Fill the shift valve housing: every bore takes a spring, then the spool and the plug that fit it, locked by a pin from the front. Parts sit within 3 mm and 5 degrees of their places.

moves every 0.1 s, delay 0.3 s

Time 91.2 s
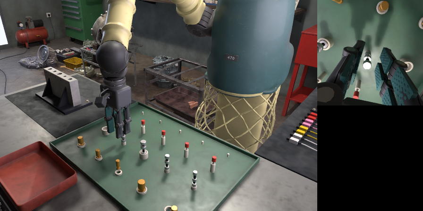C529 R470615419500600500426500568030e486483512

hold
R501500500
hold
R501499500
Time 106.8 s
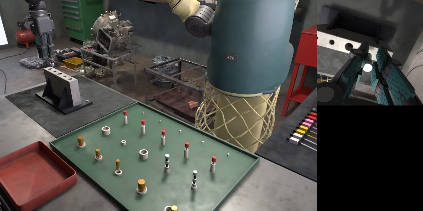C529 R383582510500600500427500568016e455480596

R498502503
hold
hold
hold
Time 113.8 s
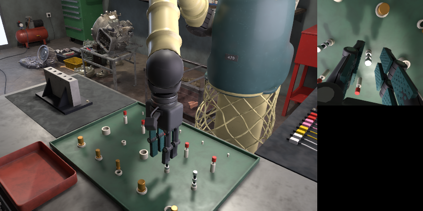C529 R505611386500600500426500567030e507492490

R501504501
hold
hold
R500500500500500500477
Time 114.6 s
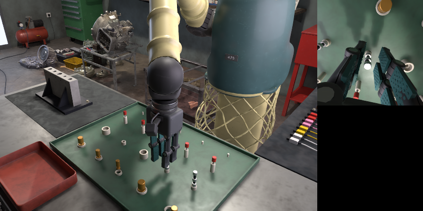C529 R505615387500600500426500567016e507494489

R500495500500500500495
R500489500
R500482500
R500477500
R500477501
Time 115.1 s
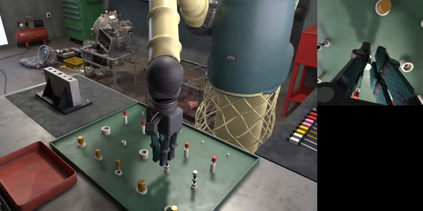C529 R505614386500600500426500567012e507494489

R500480501
R500487500
R501492499
R501496500
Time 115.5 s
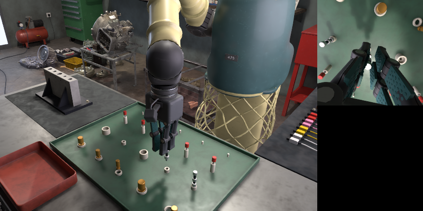C529 R505605387500600500426500567012e507489492

hold
hold
hold
R497501503e495501502
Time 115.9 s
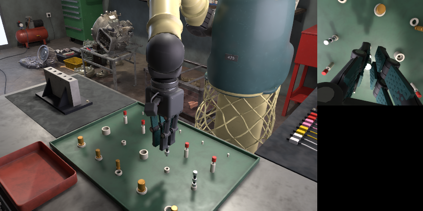C529 R505602387500600500426500567012e508488493

R492500507e492498506
R484499515e488494511
R477498523e484489517
R470496531e480486524
R465493535e478485528
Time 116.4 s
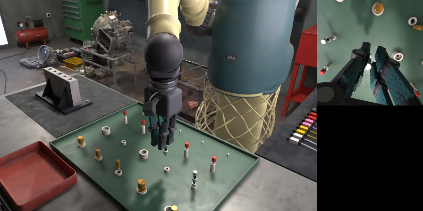C529 R504602388500600500426500567012e506487494

R463491537e477485530
R464489537e478485532
R463488537e479487533
R462488537e480488533
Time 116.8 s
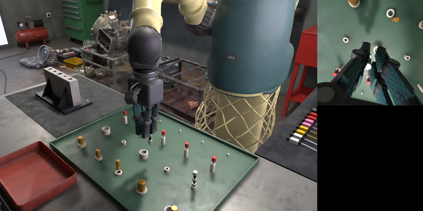C529 R491601400500600499426501567012e498482504

R462488538e480488534
R462488540e481488536
R463486541e481490537
R463485540e482491538
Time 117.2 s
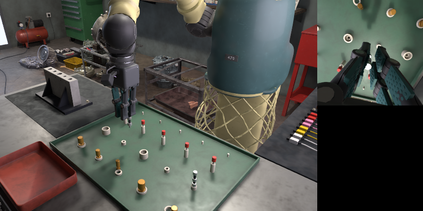C529 R475596417500600499426501567012e488475519

R463486539e484492537
R462488540e484494537
R462489539e484497536
R462489538e485498536
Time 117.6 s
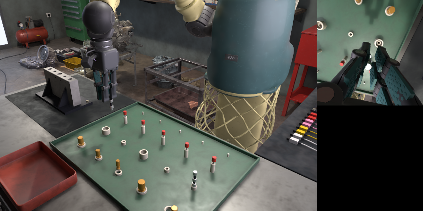C529 R458590434501600499426501567012e480471535

R462489539e486499535
R463489538e487499535
R463491537e487502533
R461493537e488504531
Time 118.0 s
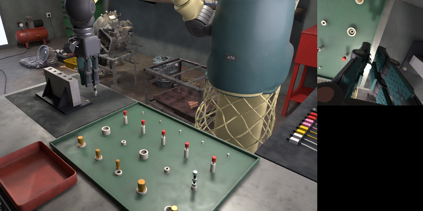C529 R442586451501600499426501567012e472469552

R461496538e488505531
R462499539e487507530
R463501538e488508529
R462500538e488509528
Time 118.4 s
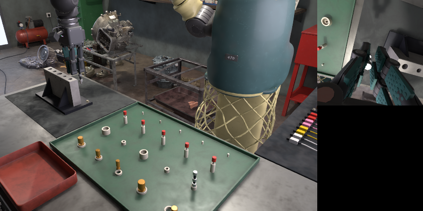C529 R425582468501600499426501567012e466470567

R462499539e489509528
R465499538e491509527
R468500536e492509524
R470499531e493508520
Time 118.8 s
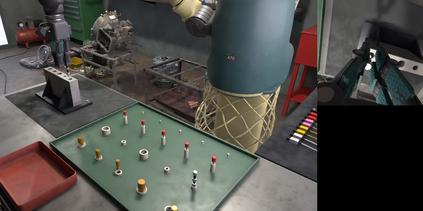C529 R408582485501600500426501567012e461474581

R475499525e494507515
R481501520e495506511
R488503513e496505507
R493504507e497504503
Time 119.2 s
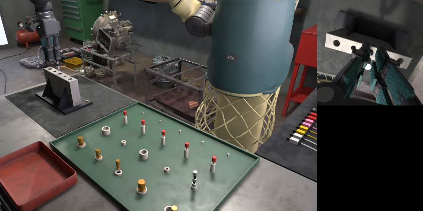C529 R393582501501600499426501567012e457478592

Re499502501
R500500500
hold
hold
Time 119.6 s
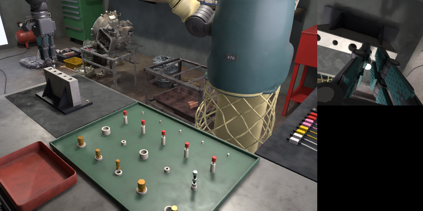C529 R387583507501600500426501567012e455481596

hold
R502506500
R502512500
R502513499
R501512499
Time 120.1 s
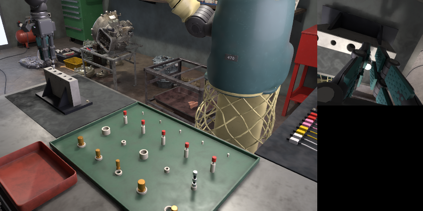C529 R386584507500600500426500567012e454481596

R500512501
R500514501
R500517501
R500517501e494507498
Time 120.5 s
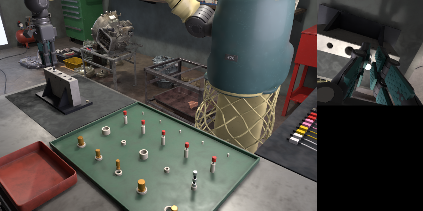C529 R387590507500600500426500567012e453482595

R500512501e496505499
R500506501e498502499
Re500501500
hold
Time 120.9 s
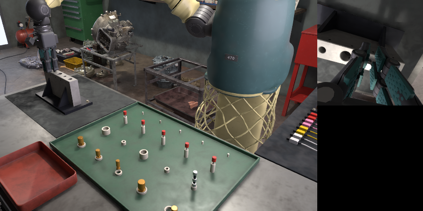C529 R387597508501600500426501567012e451485594

hold
hold
R500500501501500501518
hold
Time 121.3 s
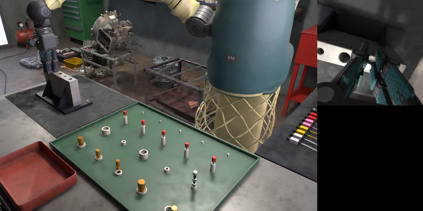C529 R387598508501600500426501567012e451485594

R500500500500500500500
hold
R502498498
R504491497
R507486494
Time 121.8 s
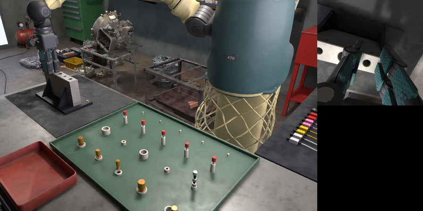C529 R386598508500600500426500568030e451485594

R514485488
R522490480e506491489
R527496472e506491483
R532500467e507491477
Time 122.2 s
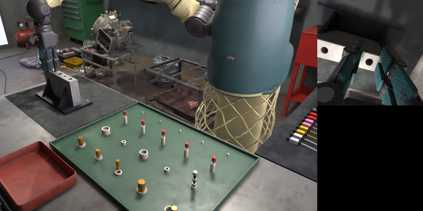C529 R388595507500600500426500568030e452484593

R538500463e510490473
R541499461e511489471
R541499461e511490470
R539499461e512492470
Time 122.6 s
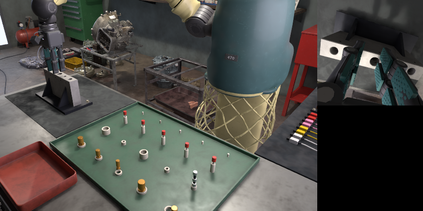C529 R399593495500600500426500568030e455479586

R538499461e512493469
R539500460e513494468
R542501459e514495467
R543503458e515497465
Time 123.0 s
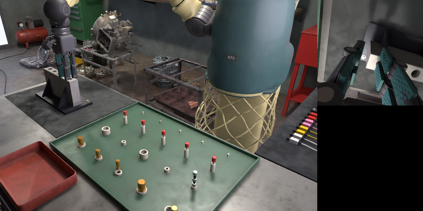C529 R416593478500600500426500568030e461475572

R540504460e514498465
R538506462e514500466
R538507462e515501466
R539507462e515502465
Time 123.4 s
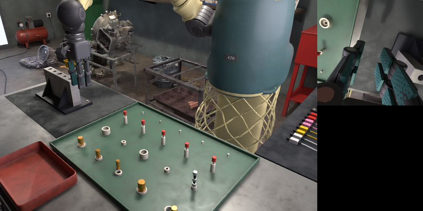C529 R434593460500600500426500568030e467472557

R539506463e516503466
R539507463e518504466
R539506461e519506465
R539507460e519507465
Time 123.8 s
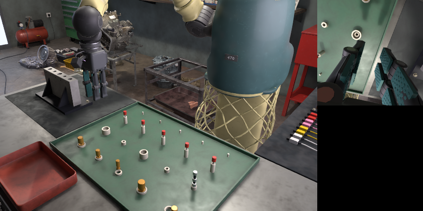C529 R451596444500600500426500568030e474472541

R539508461e520509465
R539509461e520511465
R538509461e521512466
R539509461e521513466
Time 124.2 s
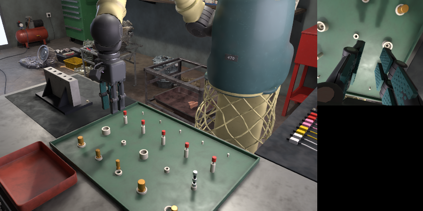C529 R468599427500600500426500568030e483475525

R538509460e522515466
R537507460e523516468
R538508462e523517469
R540507462e525518469
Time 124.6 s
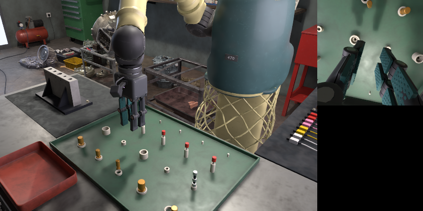C529 R485604410500600501426500568030e492480510

R540507462e526519470
R540506462e526521471
R536505463e524521473
R532504467e522521476
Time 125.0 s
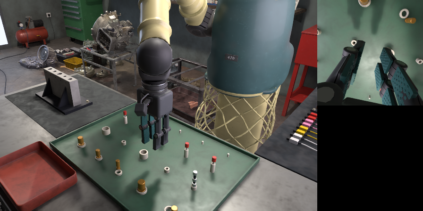C529 R501607392500600501426500568030e503487496

R525502474e518517482
R518501481e513513488
R511501489
R506501494
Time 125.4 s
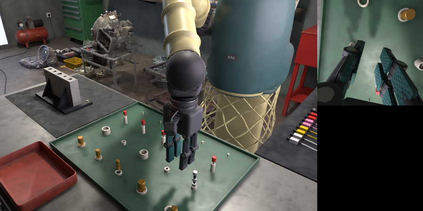C529 R517609376500600501426500568030e514497484

hold
hold
hold
hold
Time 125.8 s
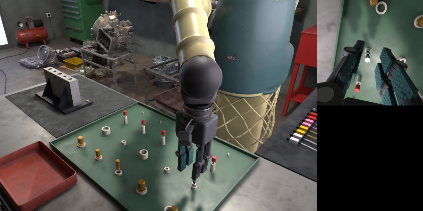C529 R523610370500600500426500568030e518501480

R499505500
R498511499
R499513499
R500510499
R500506500
